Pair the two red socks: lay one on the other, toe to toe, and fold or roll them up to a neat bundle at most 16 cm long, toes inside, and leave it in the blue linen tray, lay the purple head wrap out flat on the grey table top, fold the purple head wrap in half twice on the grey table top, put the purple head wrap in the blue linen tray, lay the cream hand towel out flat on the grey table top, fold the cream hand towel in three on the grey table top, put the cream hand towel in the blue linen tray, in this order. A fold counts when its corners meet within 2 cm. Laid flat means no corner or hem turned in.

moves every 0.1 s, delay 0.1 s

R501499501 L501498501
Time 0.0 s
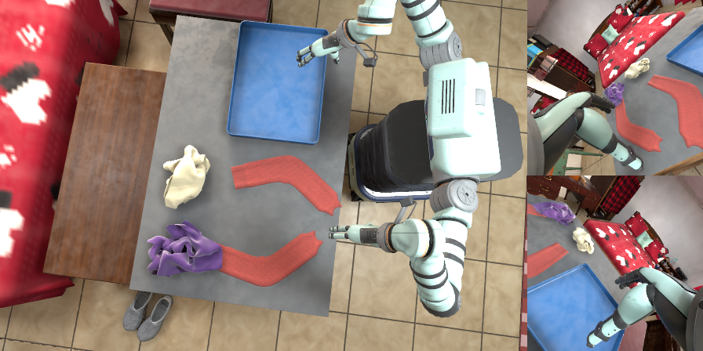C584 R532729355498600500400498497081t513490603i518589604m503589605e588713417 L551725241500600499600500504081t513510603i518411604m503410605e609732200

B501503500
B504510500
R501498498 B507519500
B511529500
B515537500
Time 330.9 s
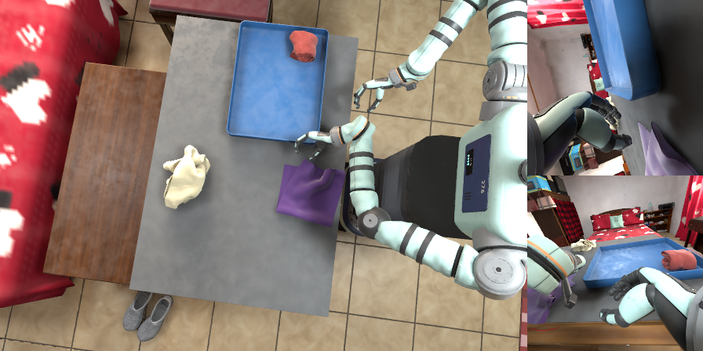C584 R578784342473563428410509542026t513520604i518558605m503559605e655715410 L530793305452561436582505443030t513482605i518439605m503439605e574751246

R500492516512492499500 L507506500
R499494513511493499500 L506506500e501499504
R498494512510494499500 L506505500
R498494509508496500500 L505504500
R499495506506497500500e494488498 L504503499
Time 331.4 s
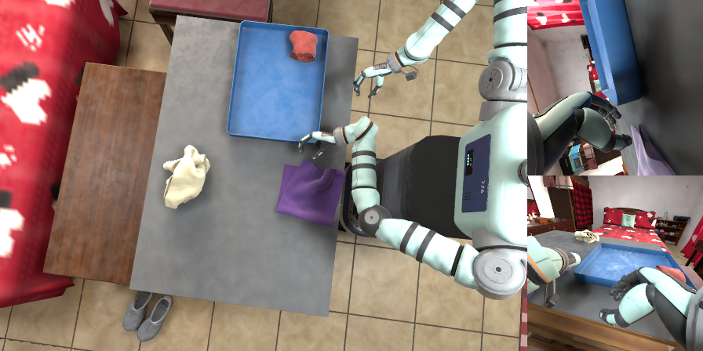C584 R577782352484579440405503530026t513520604i518558605m503559605e651699409 L534797306452561437582505443030t513482605i518439605m503439605e575751248

R499496505505498500500 L503502499
R498496505505498500500e494491498 L503503499
R499497504505497500500 L504504499
R498496504506497500500e494490497 L504504500
R499498503505498500500 L504504500
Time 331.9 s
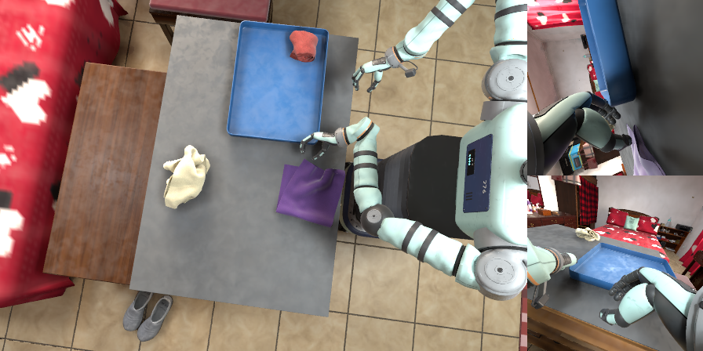C584 R576780356486584448403499525026t513520604i518558605m503559605e649693408 L535799306452561437582506443030t513482605i517439605m503439605e577751248

R499498502
L502503500
Li502502501
hold
L502503500498501499500
L502504500
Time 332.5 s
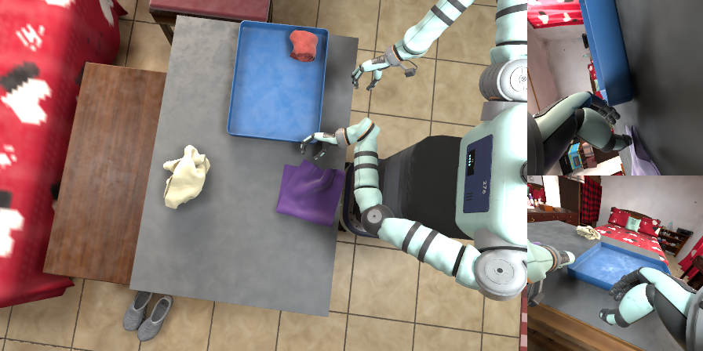C584 R576780357487586451403498523026t513520604i518558605m503559605e648692407 L535799306452562437582507444031t513482605i516438606m503439605e577752248

L502507499
L502509498497501498500i503502500
L501511497i504502500
L499512495496501498500i505503499
L497513493i506504499
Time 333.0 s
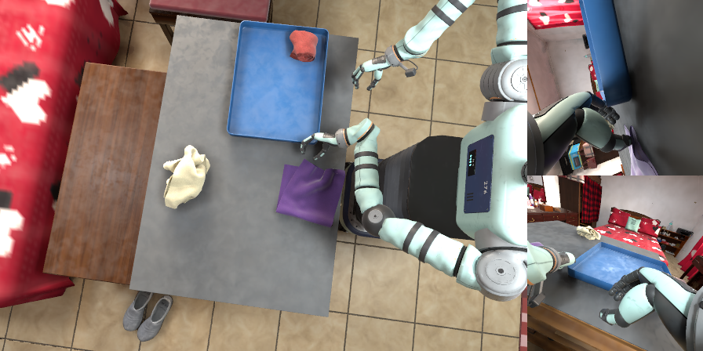C584 R576780357487586451403498523026t513520604i518558605m503559605e647692407 L535800306451562438582507443031t513482605i514438606m503439605e577752248

L496512492
L494505493i505502500
L496499493
L497499491
L497500490i502497501
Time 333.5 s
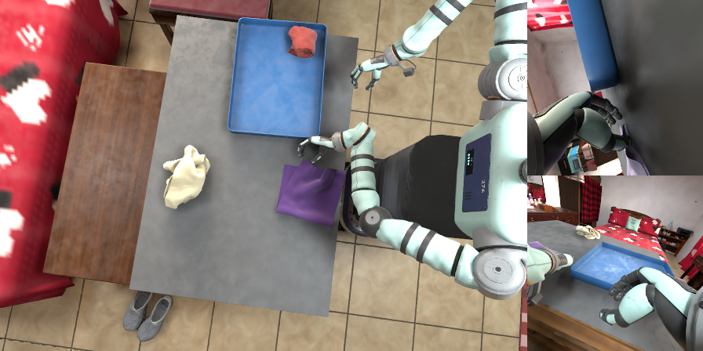C584 R575780358487586451403499523026t513520604i518558605m503559605e648692407 L533804303452561437582505442029t513482605i520443604m503439605e576752246

L497500491
L497501493i501497501
L498501495i500496501
hold
Li499495501
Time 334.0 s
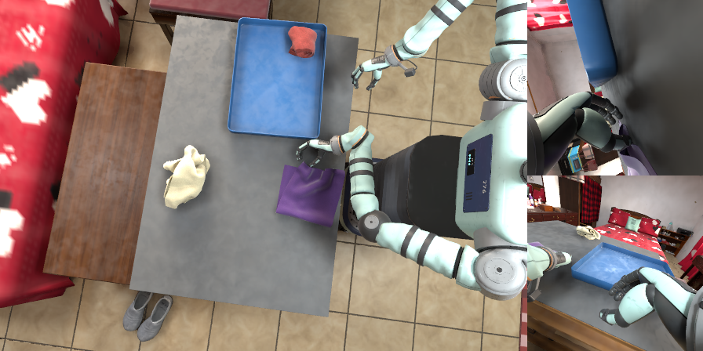C584 R576780357487586451403498523026t513520604i518558605m503559605e648692407 L532803300452560436582504442029t513482605i521442605m503439605e575752244

hold
Li499495501
Li499495501
L500499499
Li499497500
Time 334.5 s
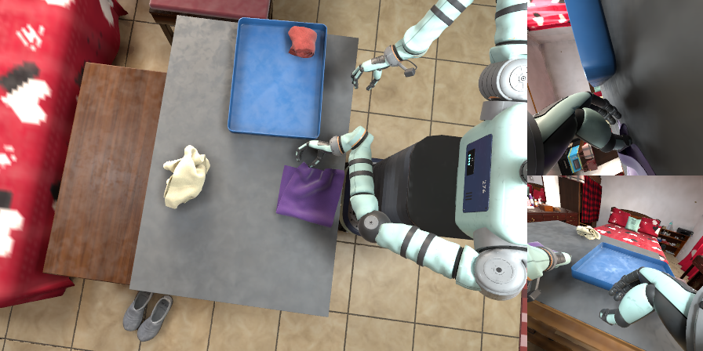C584 R576780357487586451403498523026t513520604i518558605m503559605e648692407 L532804300452560436582504442031t513482605i518438606m503439605e575752244

hold
L501496499501500499500
L501494498503500499500i500502500
L500493497503500499500i500503500
L499493495503500499500
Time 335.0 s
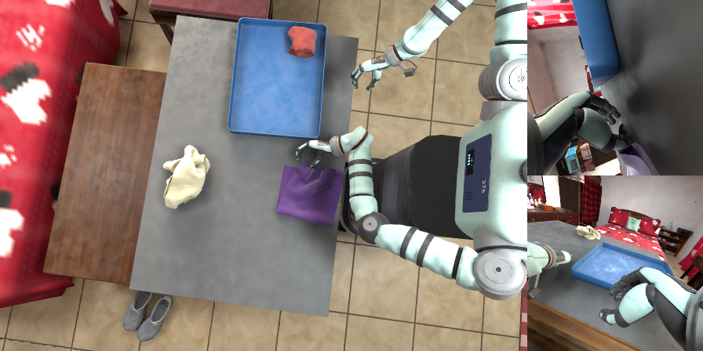C584 R576780357487586451403498523026t513520604i518558605m503559605e648692407 L531803300453562437582504443032t513482605i517437606m503439605e574752242

L498495494
L497498493
L497499493
L497499494
L498498495e497496499
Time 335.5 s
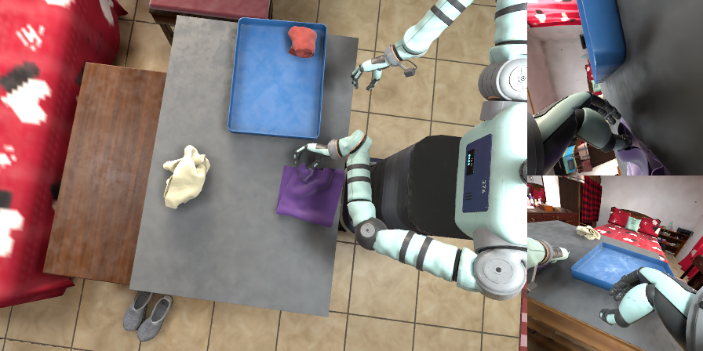C584 R576780357487586451403498523026t513520604i518558605m503559605e648692407 L530802297453564439582505443031t513482605i517439606m503439605e572752239

L499498496
hold
hold
Lt500498500i500502500m500501500
L500499500500500499500t500494500i500507500m500505500
L500499500501499498500t500494500
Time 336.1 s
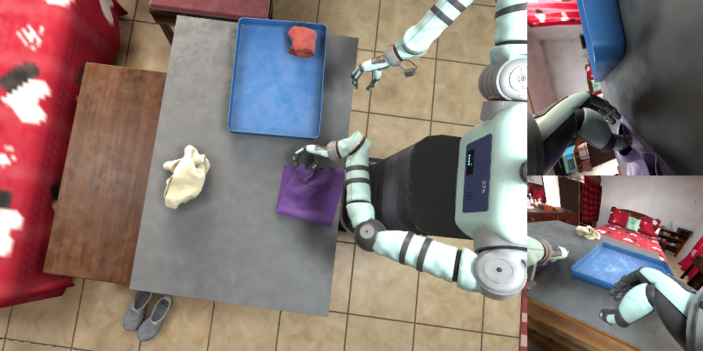C584 R576780357487586451403498523026t513520604i518558605m503559605e648692407 L529802296454564439582504443029t513482605i517440606m503440605e571751238

L501498500501499498500t500494500i500507500m500506500
L501499500t500495500i500507500m500506500
L500499500500500498500t500494500i500507500m500506500
Lt500494500i500507500m500506500
L500498499501500499500t500494500i500507500m500506500
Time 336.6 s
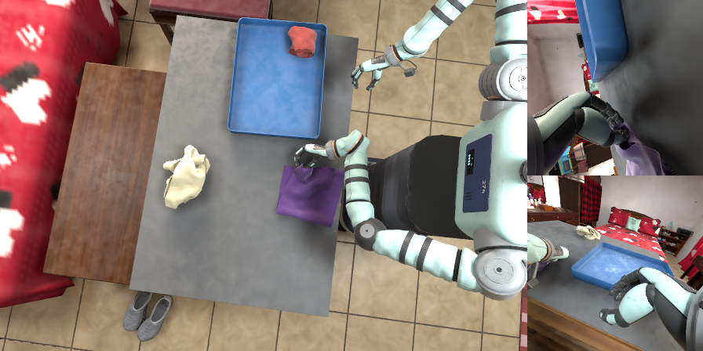C584 R576780357487586451403498523026t513520604i518558605m503559605e648692407 L529802297457566439582502443011t513473605i517451606m503449606e571750238

Lt500494500i500507499m500506500
L501498499500500500500t500494499i500508498m500506499
Lt500494500m500506500
Lt500493499m500506499
L501499499t500497499i500504499m500506500
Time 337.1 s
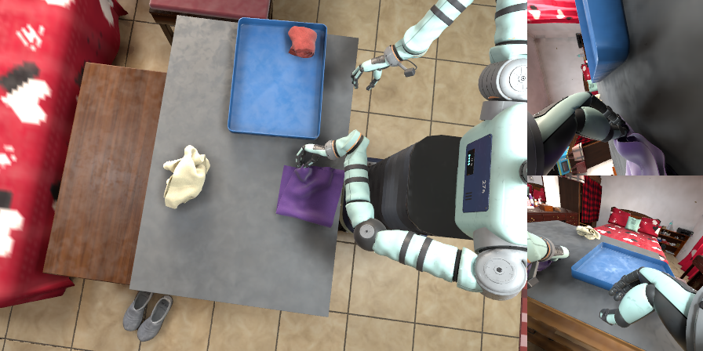C584 R576780357487586451403498523026t513520604i518558605m503559605e648692407 L529802297457567439582501443000t513468606i518457606m503457606e571750238

Lt500492498i500506498m500502499
Lt501487496i499509497m501503498
Lt501483494i498510496m501503497
Li498510496
hold
Lt502484495
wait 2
Lm500505498
hold
L499498499
L497497499501499500500
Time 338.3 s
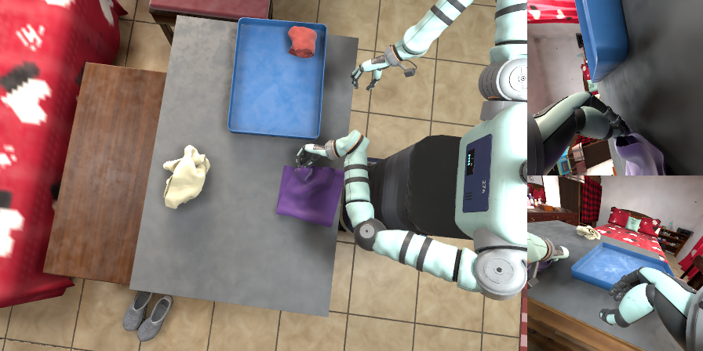C584 R576780357487586451403498523026t513520604i518558605m503559605e648692407 L529802297457567439582501443000t512467606i518458606m503457606e571750238

L494496499502499499500
L491496499503498498500
L489496499503498498500
L489497499503498498500
L488498499504497498500
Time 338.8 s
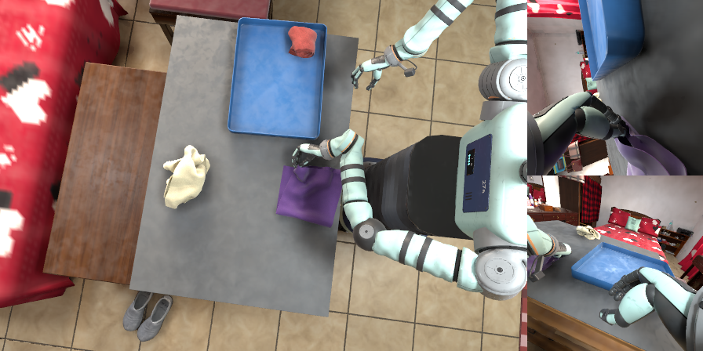C584 R576780357487586451403498523026t513520604i518558605m503559605e648692407 L524801297460570440584501446000t512468606i518458606m503457606e570748238

L488498498505497498500
L489498498505497497500
L490498498505497497500
L492498498504497498500
L494499498503498499500
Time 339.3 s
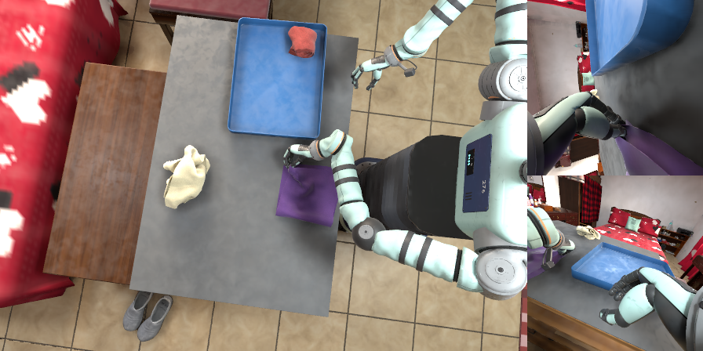C584 R576780357487586451403498523026t513520604i518558605m503559605e648692407 L518801296467576444587501451000t512468606i518458606m503457606e569746239

L497499498502499500500
hold
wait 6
Lt501486496i499508497m500504498
Lt501494497i500501499m500497499
Lt501505499i500491501m500490500
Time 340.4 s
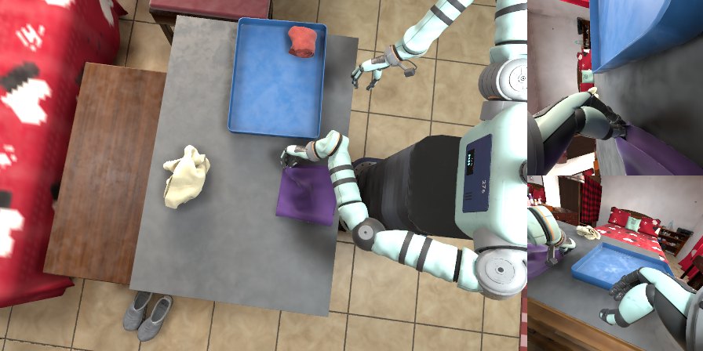C584 R576780357487586451403498523026t513520604i518558605m503559605e648692407 L516801296469578446588502453000t512468606i518458606m503457606e569746238

Lt501509498i500488500m500489499
Lt501510499i500489499m500489500
Lt500507500i500489499m500494500
Li500495499
hold
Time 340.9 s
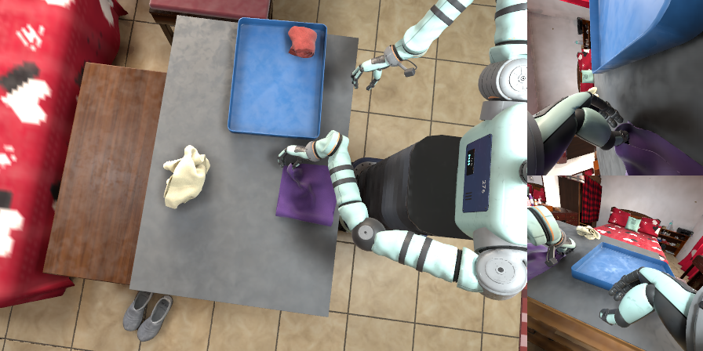C584 R576780357487586451403498523026t513520604i518558605m503559605e648692407 L516801296469578446588502453018t513476604i518447605m503445605e569746238

hold
hold
L501498503501500499500
L501496510e501494512
L502490512504500497500
L503482508508501495500
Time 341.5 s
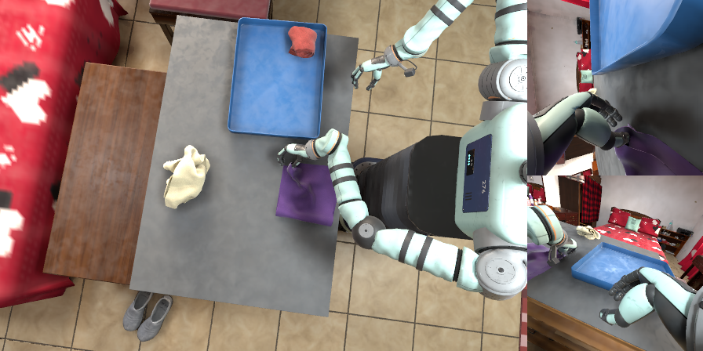C584 R576780357487586451403498523026t513520604i518558605m503559605e648692407 L516801298470579446588501453020t513478605i518445605m503444605e569745241

L503478503511503493500
L502479498512505492500
L500482495513506491500
L500486493513507491500
L501489489512507492500
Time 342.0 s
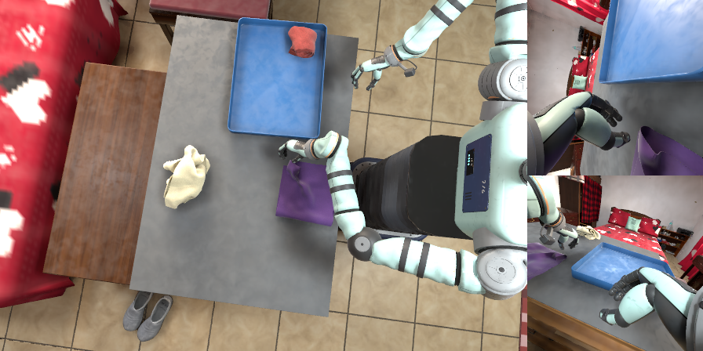C584 R576780357487586451403498523026t513520604i518558605m503559605e648692407 L517792300479591465585500447020t513478605i518445605m503444605e564741231

L502490483511507492500
L503490476511508491500e497495459
L503492470511509491500
L504493466510510491500
L505495463509510491500
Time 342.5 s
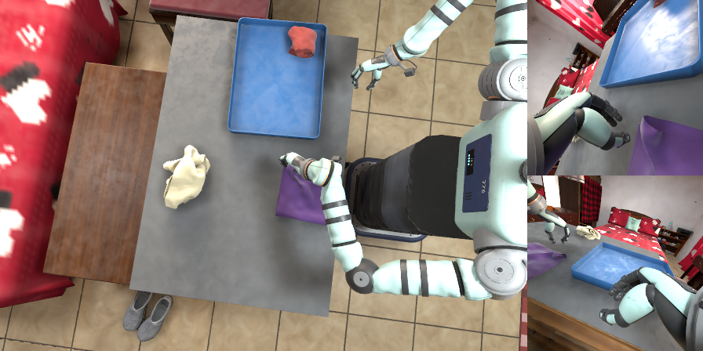C584 R576780357487586451403498523026t513520604i518558605m503559605e648691407 L518787291490599489576500435020t513478605i518445605m503444605e563739209

L505496461508509492500
L504498460506509493500
L503500460504509494500
L502501461503508495500
L502501462502507497500
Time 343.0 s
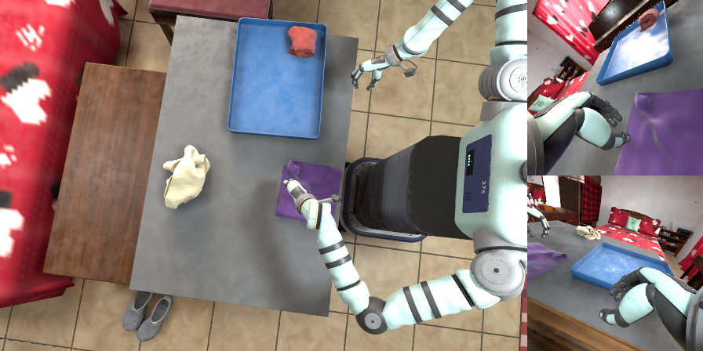C584 R576780357487586451403498523026t513520604i518558605m503559605e648692407 L520786271503600502563500422020t513478605i518445605m503444605e568737186

L502501464501507498500
L502501470501505498500
L501501479501503499500
L501501487500502499500
L501499495
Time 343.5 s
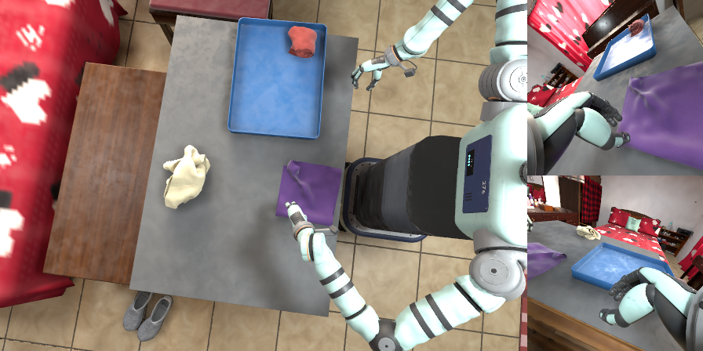C584 R576780357487586451403498523026t513520604i518558605m503559605e648691407 L521787254506600505554501416020t513478605i518445605m503444605e575734174

hold
hold
R501498498
R500497493498497500500
R499495483496492501500
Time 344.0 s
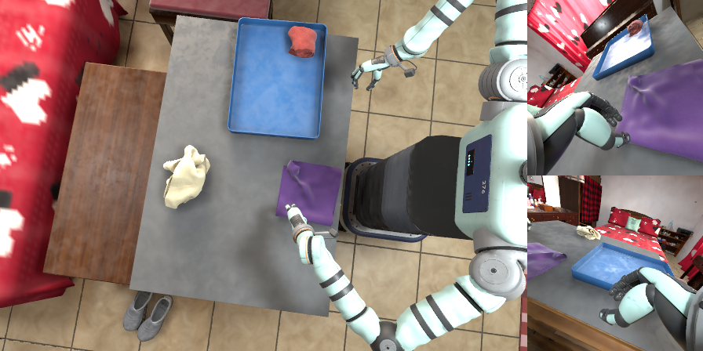C584 R576780357487586451403499523026t513520604i518558605m503559605e648691407 L521787253507600504554500416020t513478605i518445605m503444605e575734173

R500493471493487500500
R504493460490482498500
R511493451488476496500
R521494445488471492500
R531497446491467487500e465513497
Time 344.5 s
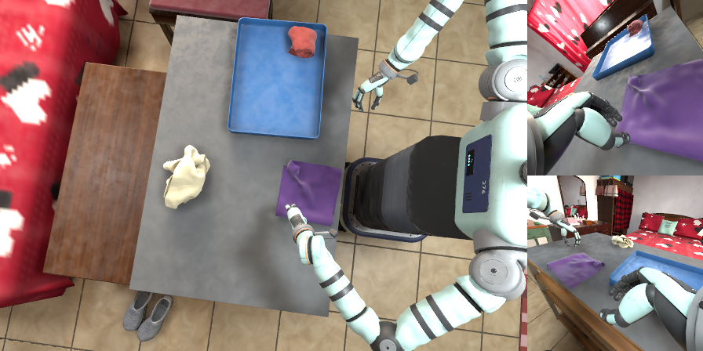C584 R579777335511576436401504488026t513520604i518558605m503559605e639694407 L521787253507600504554500416020t513478605i518445605m503444605e575734173

R539502452496465484500e464521496
R542510462503465483500e464527494
R538515473511468484500e463534491
R527520484518474489500e467540489
R509522491523482498500e471542487
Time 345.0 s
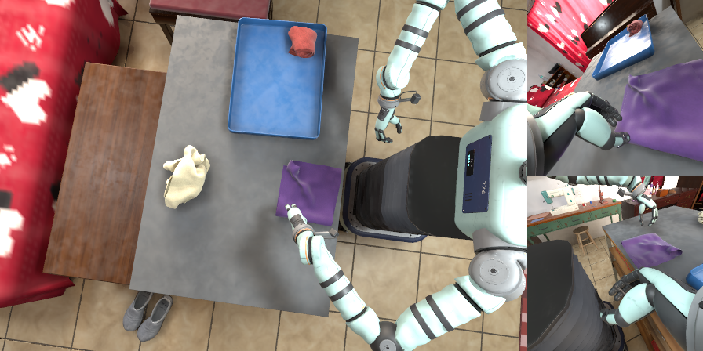C584 R602782315566567465431534436026t513520604i518558605m503559605e619706404 L521787253507600504554500416020t513478605i518445605m503444605e575734173

R490523493526492507500e475546485
R471519492525504515500e482546483
R457511490520514521500e488546481
R448502490515522525500e493545481
R445493493510529526500e497543481
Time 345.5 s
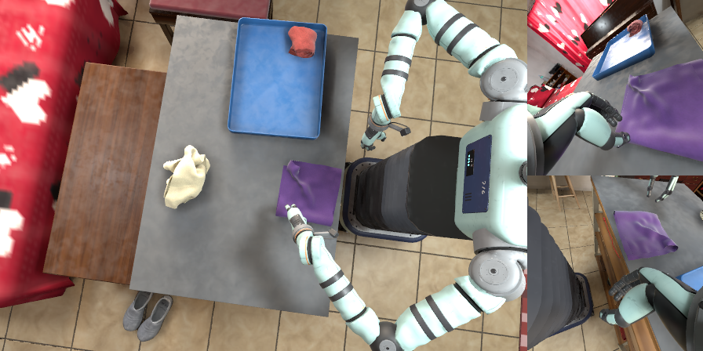C584 R587793312549587496421543456026t513520604i518558605m503559605e607730395 L521787253507600505554500416020t513478605i518445605m503444605e575734173

R447485498505532526500e501538482
R453481503501531524500e504533484
R462480507499528520500e505528486
R472483509498524516500e505522488
R482487508498517511500
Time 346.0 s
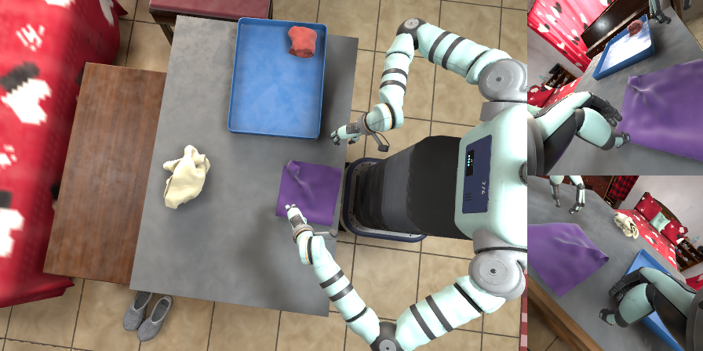C584 R559785313505599485401506511026t513520604i518558605m503559605e608749386 L521787253507600505554500416020t513478605i518445605m503444605e575734173

R491492505499509507500e502508496
R498497501
hold
hold
hold
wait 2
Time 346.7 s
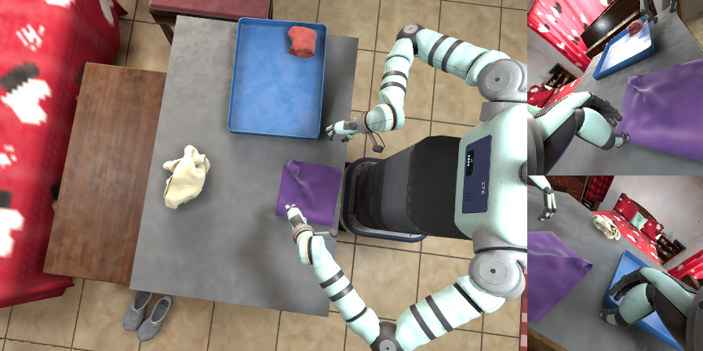C584 R555782315495598484403498523026t513520604i518558605m503559605e609754384 L521787253507600505554500416020t513478605i518445605m503444605e575734173

R502499501
hold
hold
L502498499500501501500i500499500
L505498498499503502500t500505500i500494500m500494500
L510499498498506503500t500507500i500492500m500492500
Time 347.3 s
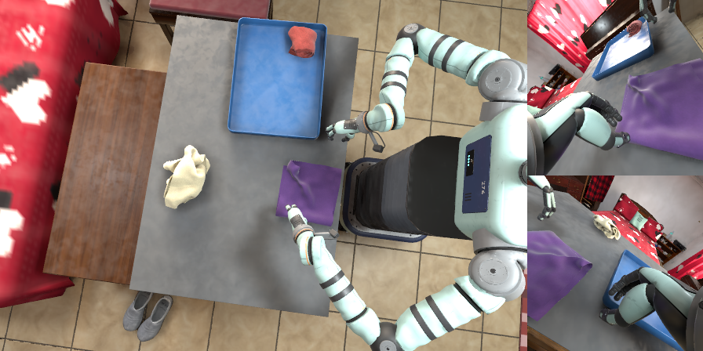C584 R555782315495598484403498523026t513520604i518558605m503559605e609754384 L522787253506600504553500415021t513478605i518444605m503444605e575734173

L515500497497509505500t500507500
L517500495497511507500
L518499494497513508500
L518500495497513508500
L518501496497512508500
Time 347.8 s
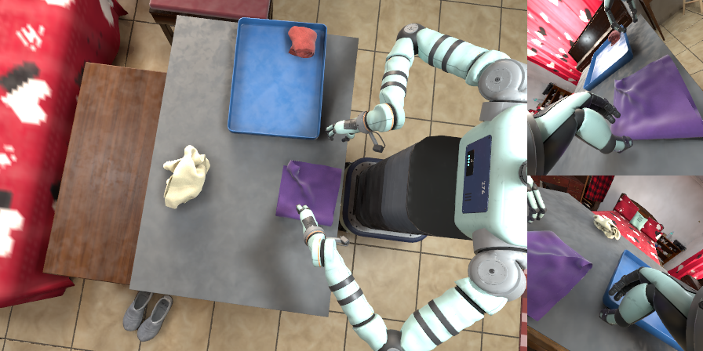C584 R555782315495598484403498523026t513520604i518558605m503559605e609754384 L530788250494600499535501406036t513485605i518437605m503436605e579734168

L518502496497512508500
L518502497498512508500
L517502498499512508500
L517503498499512508500
L518505498499512508500
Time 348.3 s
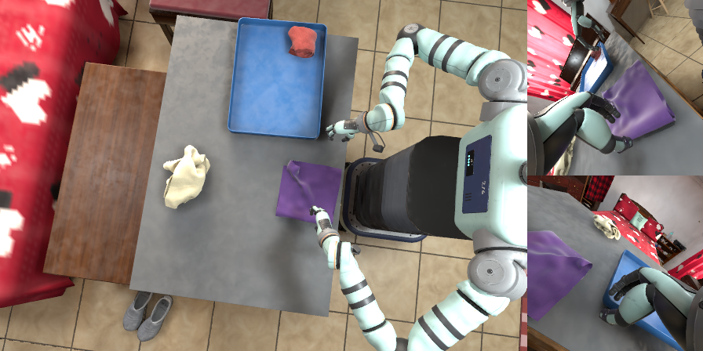C584 R555782315495598484403498523026t513520604i518558605m503559605e609754384 L539789249478597498512500401036t513485605i518437605m503436605e584734163

L518506498499512509500
L517507497500512509500
L516508497500511508500
L514508498501510507500
L510506499501508506500
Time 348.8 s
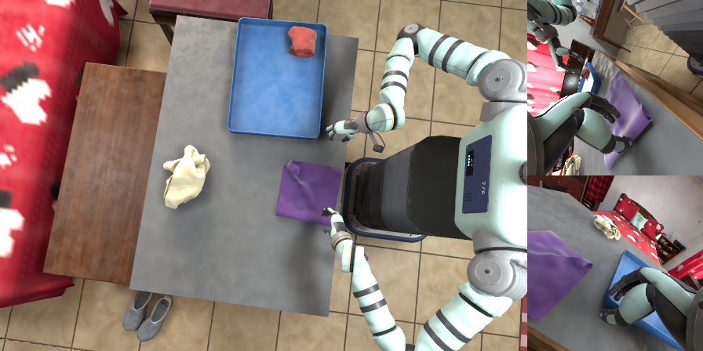C584 R555782315495598484403498523026t513520604i518558605m503559605e609754384 L548794248462592504490500401036t513485605i518437605m503436605e590736159

L507503499500505504500
hold
L502500500500501500500
hold
hold
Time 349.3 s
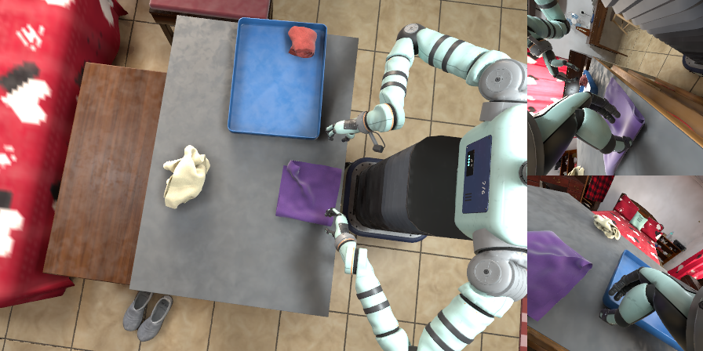C584 R555782315495598484403498523026t513520604i518558605m503559605e609754384 L550796247458590507483500402036t513485605i518437605m503436605e592736157

hold
hold
L501498501
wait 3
R499498500500497500500 L501497503t500493500i500504500m500505500
R496499499500492499500 L501496506500499500500
R494500499501488499500 L501496509500498500500i500504500m500505500
R492500498501485499500 L502496511500498499500t500494500i500504500m500506500
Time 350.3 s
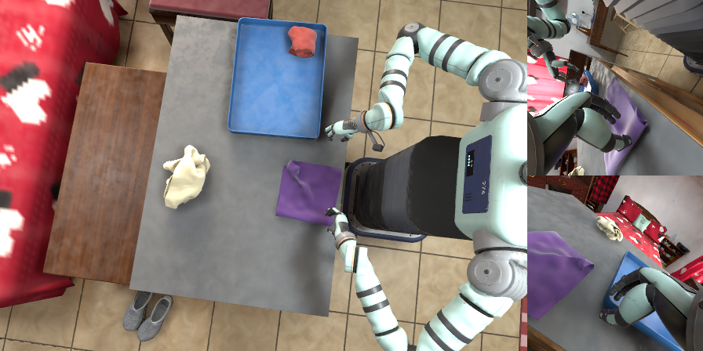C584 R554782315496599484401499517026t513520604i518558605m503559605e609753385 L550795249458591507483500401029t513481605i518439605m503440605e592737158

R492500498501483499500 L502496513500498499500t500495500i500504500m500505500
R492500497501483499500 L502496513i500504500m500506500
R492501497501484499500 L502496513500499500500t500495500i500504500m500506500
R492502497501484499500 L502496512500498499500t500495500i500504500m500506500
R492503497502483499500 L502497513500498499500t500495500i500504500m500506500
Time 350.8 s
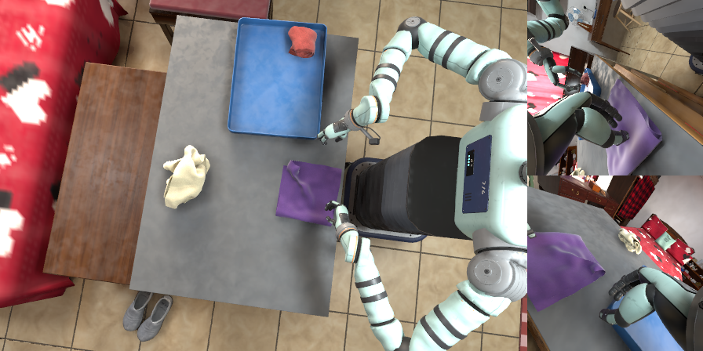C584 R549784313503599486401501486026t513520604i518558605m503559605e607749387 L550794255459591505487500401015t513474605i518445605m503447606e589741162

R492503497502483499500 L502497513500498499500t500495499i500504500m500506499
R492504496502484499500 L502498513500498499500t500495499i500504500m500506499
R492504495502484500500 L502498514500498500500t500495500i500505500m500505500
R493504495502484500500 L502498514500498500500i500505500
R493504496502484500500 L503498513500498499500t500497500i500505500m500502500
